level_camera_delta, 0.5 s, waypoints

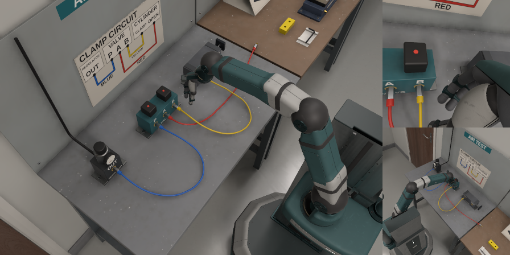R -15 1112 832, -16 92 -36, -25 32 92, 27, tips 15 25 125, 21 68 126, 4 68 125. Base. Camera 1238, -1 85 53, 100 1 0

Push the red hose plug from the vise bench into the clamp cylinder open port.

R501500500500500500501t500500500i500500500m500500500 B428499508
